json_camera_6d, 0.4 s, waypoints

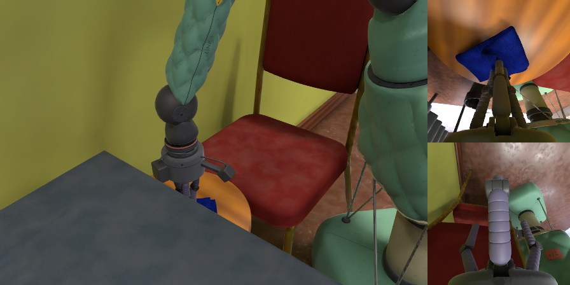R 454 -359 1262, 6 83 56, 100 -9 3, 102. L -53 132 855, 6 82 57, -7 -56 82, 8. Camera 1118, -6 -82 -56
{"right": {"position": [0.454, -0.359, 1.262], "rotation": [-0.075, -0.556, 0.828, 0.995, -0.093, 0.027], "gripper": 0.102}, "left": {"position": [-0.053, 0.132, 0.855], "rotation": [-0.996, 0.084, -0.022, -0.066, -0.562, 0.825], "gripper": 0.008}}

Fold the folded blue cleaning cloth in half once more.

{"right": {"position": [0.454, -0.359, 1.262], "rotation": [-0.075, -0.557, 0.827, 0.995, -0.092, 0.028], "gripper": 0.102}, "left": {"position": [-0.051, 0.156, 0.822], "rotation": [-0.996, 0.085, -0.022, -0.066, -0.559, 0.826], "gripper": 0.005}}
